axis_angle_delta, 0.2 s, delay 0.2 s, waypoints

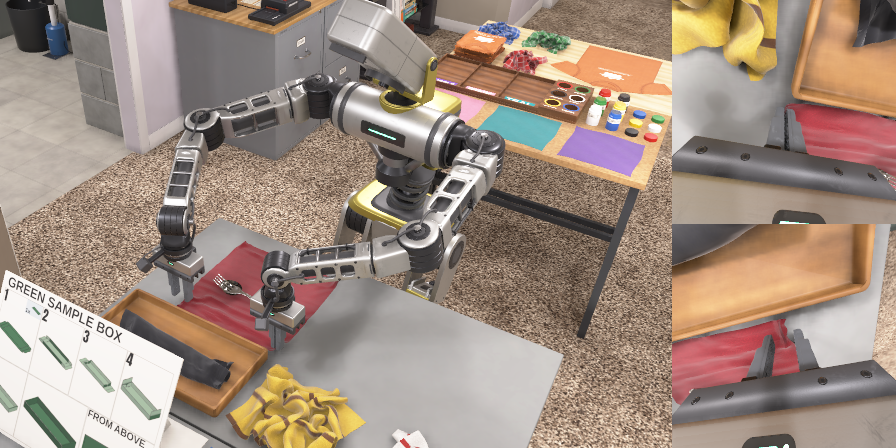R 532 -251 855, -1 0 -100, 8 -100 0, 28. L 507 14 841, 0 0 -100, 8 -100 0, 2. Base. Camera 1328 688 1952, -67 -44 -59, -58 81 5

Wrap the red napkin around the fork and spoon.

right position: 0.0 0.0 -0.1; rotation: -0.21 -0.58 -0.79 0.2; gripper: 3.1
left position: -0.1 0.1 -0.1; rotation: 0.56 -0.80 -0.23 0.2; gripper: 0.6
base: 0.0 0.0 0.0
